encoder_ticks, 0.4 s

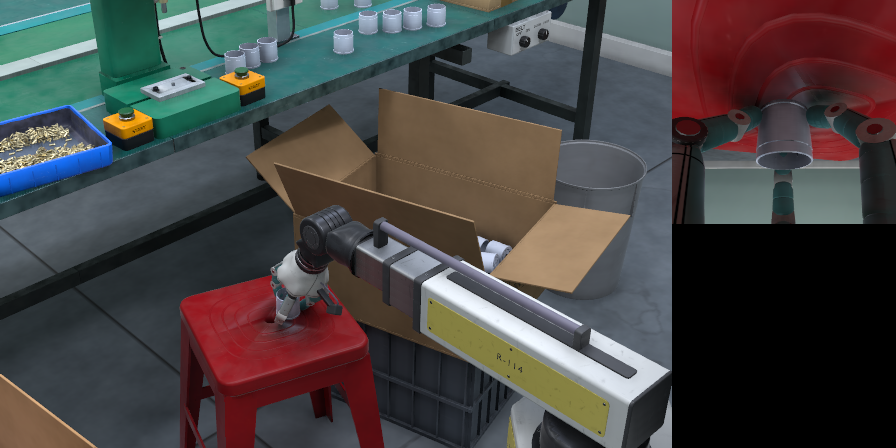R joints 46 54 54 0 -61 -61, 513 -481 472, 34 -35 -87, 92 30 24, 41, tips 0 -30 146, 26 15 146, -24 12 146. Torso joints 207. Camera 338 959 1513, 5 -86 -51, -100 -4 -2
2574,54,54,2053,1358,1355,41,0,-30,146,26,15,146,-24,12,146,207

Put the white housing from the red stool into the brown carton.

2574,54,54,2053,1357,1355,26,0,-19,142,11,5,139,-9,5,140,211
